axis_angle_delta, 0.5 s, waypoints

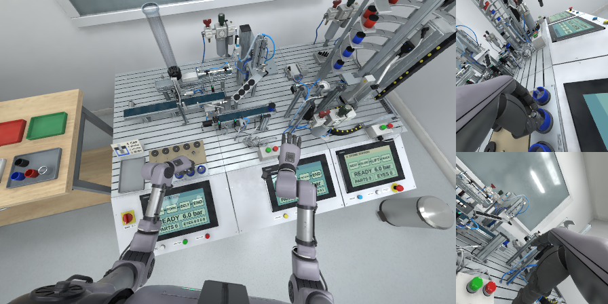R 523 -217 210, 56 -21 -80, 82 -2 57, 96, tips 15 -12 123, 26 105 124, 5 106 125, -16 106 122, -40 102 103. L 409 238 55, 2 -2 -100, -69 72 -3, 13, tips 15 -32 124, 22 -60 125, 5 -60 125, -12 -42 57, -28 -39 52. Base. Camera 216 6 886, 36 4 -93, 11 -99 0

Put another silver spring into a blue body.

right position: 0.0 0.0 0.0
left position: 0.0 0.0 -0.7; gripper: 1.8; thumb: 0.0 0.3 0.0; index: 0.0 -0.3 0.0; middle: 0.0 -0.3 0.0; ring: 0.0 0.0 0.0; little: 0.0 0.0 0.0
base: 0.0 0.0 0.0
